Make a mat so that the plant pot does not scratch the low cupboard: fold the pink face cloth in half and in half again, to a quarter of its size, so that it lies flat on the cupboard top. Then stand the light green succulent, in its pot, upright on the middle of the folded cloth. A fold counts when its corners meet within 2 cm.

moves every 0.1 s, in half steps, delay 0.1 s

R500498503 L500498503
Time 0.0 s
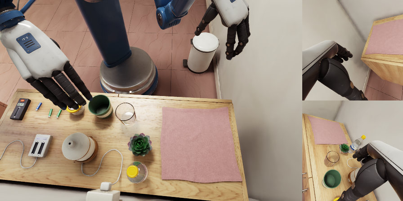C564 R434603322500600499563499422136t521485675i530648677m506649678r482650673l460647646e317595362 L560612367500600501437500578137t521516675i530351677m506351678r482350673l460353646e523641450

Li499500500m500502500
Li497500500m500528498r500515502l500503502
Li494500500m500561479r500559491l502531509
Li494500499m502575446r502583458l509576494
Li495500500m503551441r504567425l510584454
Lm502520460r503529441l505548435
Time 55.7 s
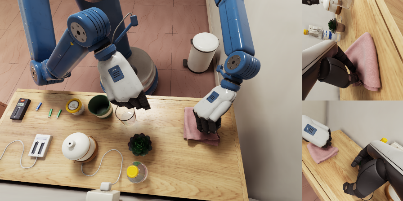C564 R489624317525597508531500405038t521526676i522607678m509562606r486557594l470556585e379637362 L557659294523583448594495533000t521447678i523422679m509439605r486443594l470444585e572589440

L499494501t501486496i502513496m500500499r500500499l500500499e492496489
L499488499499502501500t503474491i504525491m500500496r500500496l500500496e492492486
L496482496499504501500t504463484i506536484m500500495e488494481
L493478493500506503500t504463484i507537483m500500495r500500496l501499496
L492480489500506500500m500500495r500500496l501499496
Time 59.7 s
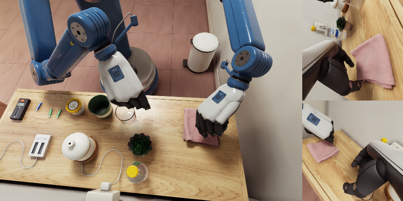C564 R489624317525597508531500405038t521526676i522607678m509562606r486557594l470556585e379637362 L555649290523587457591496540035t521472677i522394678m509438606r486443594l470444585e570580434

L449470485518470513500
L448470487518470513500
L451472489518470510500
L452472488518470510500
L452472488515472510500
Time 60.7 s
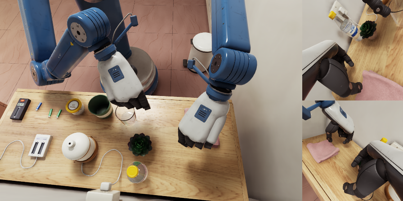C564 R489625317525597508531500405038t521526676i522607678m509562606r486557594l470556585e379637362 L535640285519598490567495574039t521475677i521392678m509438606r486443594l470444585e556568419

hold
hold
Lt500505501i501494501m500500506
Lt500517502i501481502m499498527
Lt500528501i504470501m498469558
Lt501530498i508474499m497423561
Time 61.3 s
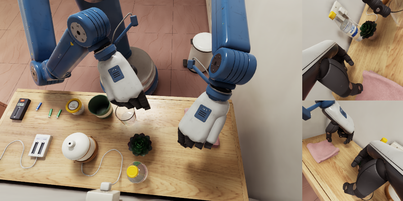C564 R489625317525597508531500405038t521526676i522607678m509562606r486557594l470556585e379637362 L535640285519598489568495574059t521487679i522377680m508438627r486443594l470444585e556568420

Lt501523496i505483497m499428537
Lt500512497i507491498m503456509
Lm503480500
hold
hold
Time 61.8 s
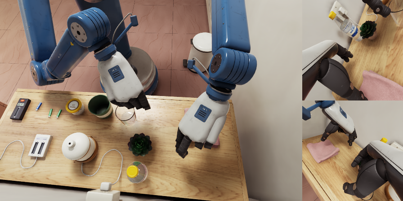C564 R489625317525597508531500405038t521526676i522607678m509562606r486557594l470556585e379637362 L535640285519598489568495574137t521516675i533354678m509354678r486443594l470444585e556568420

hold
hold
hold
R494496503499498501500 L497498506501494504500t500494502i501501500m500501500
R487496504499496501500 L496498507503488509500t500490501i501504500m500505500
R482494504499494501500 L494500508503480514500t500488501i500506500m500508500e499502499
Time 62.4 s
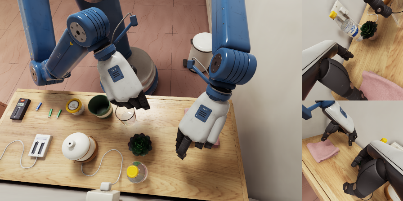C564 R488624317524597508533500406038t521526676i522607678m509562606r486557594l470556585e377637362 L535640285516598491565496576132t521510677i533360680m509353678r486443594l470444585e556568420

R477494503499492501500 L493500510503474520500t500489500i500505499m500510500
R475494502499490504500 L494500511503470523500t500490500i500504498m500510500
R473494504499490504500 L494502511504470521500t500490500i500505499m500510500
R473494504499490504500 L491502511504472521500t500490500i500507500m500510500
R470494504499490504500 L491502511504472521500t500496500i500509500m500510500
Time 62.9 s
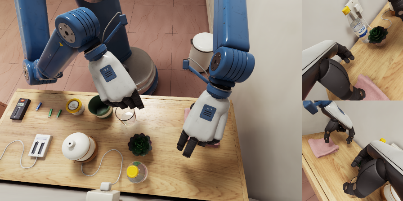C564 R481624317520598508541499409038t521526676i522607678m509562606r486557594l470556585e370635361 L532641287499600497543503590102t521492677i533369678m509370678r486443594l470444585e561569423

R472494505500490503500 L493504513503470523500t500497500i500510500m500510500
R474494505499490501500 L491504511503470523500t500497500i500509500m500505500
R475494502497490503500 L493504513504470521500i500504500m500504500
R473494504499490504500 L490502513505472523500t500501500i500499500m500501500e507510507
R472494502499490504500 L493502513504472521500t500495500i500502500m500504500r500500499l500500499e511504511
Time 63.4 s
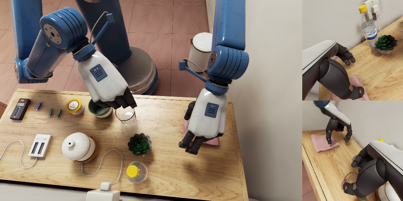C564 R473623318517598509549499413038t521526676i522607678m509562606r486557594l470556585e362632361 L529643289480598497515506599088t521488677i533379678m508380678r486443594l470444585e567572428

R473494504500490503500 L493502513504470521500t500499500i500501500m501501500r499500500l501500500
R473494504500490503500 L490502513503470523500t500498500m500501500
R472492502499492504500 L487504515503472523500r500500501l500500501
R472496505499490504500 L481504515498472521500
R472496505497490503500 L474504514495470521500
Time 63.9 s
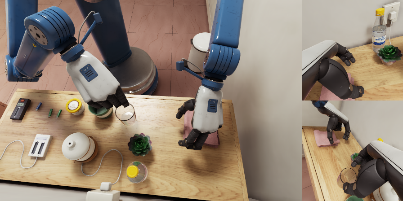C564 R466622318513599509557500418038t521526676i522607678m509562606r486557594l470556585e354629362 L525644291462592491487504599084t521486677i533380678m508381678r486443594l469444585e572573434

R469496505497490503500 L469504517494470523500
R469496505497488503500 L463504516494472523500
R470496504499488504500 L463506516493472521500e507532518
R470496504499490504500 L462506515493472521500e501546518
R470496504497490503500 L463506516491472523500e495564521
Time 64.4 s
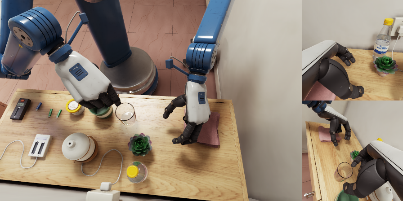C564 R457622318509599507565500424038t521526676i522607678m509562606r486557594l470556585e345626364 L515645293450582473460506591084t522486677i533380678m508381678r486443594l469444585e576580440

R469496505497488503500 L460506516493472524500i500501500
R470496507499488504500 L460504516493472524500
R472498505499490504500 L463504514493472521500
R476498504499492501500 L472506511494476517500
R483498505499494501500 L477504508496484513500
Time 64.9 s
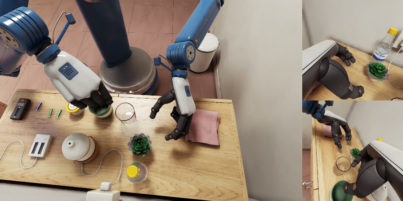C564 R450621319506600506572499431038t521526676i522607678m509562606r486557594l470556585e336623367 L506646296445570455438502578084t522486677i533381678m508381678r486443594l469444585e572601447

R491496503 L487502507497492508500
hold
L501498501
R500498503
hold
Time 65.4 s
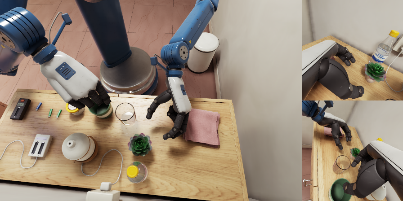C564 R449621319506600506573500431038t521526676i522607678m509562606r486557594l470556585e335622368 L504646296444567452435501576084t521486677i533381678m508381678r486443594l469444585e570605448

hold
hold
R501498504
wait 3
L492504497
L480514488e478506480
L469526480e465512473
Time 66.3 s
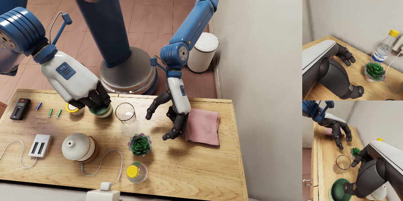C564 R449621319506600505573500431038t521526676i522607678m509562606r486557594l470556585e335623368 L502648294444567452435500576084t521486677i533381678m508381678r486443594l469444585e569606447

L465532473499498499500e455518468
L461532471e450520468
L461530474e448518470
R500496506 L465520475e451514470
L466512477e455508471
